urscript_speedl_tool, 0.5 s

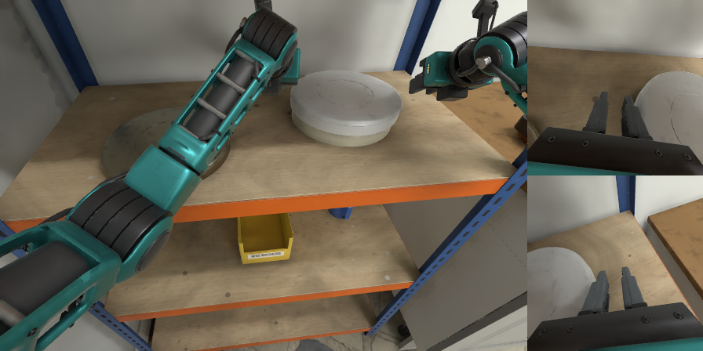R 327 257 521, 5 64 77, 100 0 -6, 24. L 19 258 540, 5 64 76, 100 0 -7, 24. Camera 333, 0 70 71, 100 0 0

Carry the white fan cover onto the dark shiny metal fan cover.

speedl(in_tool([-0.024, -0.012, 0.022, 0.00, 0.00, 0.00]), a=5) # right
rq_move(191) # right
speedl(in_tool([-0.024, 0.014, 0.022, 0.01, 0.00, -0.01]), a=5) # left
rq_move(189) # left
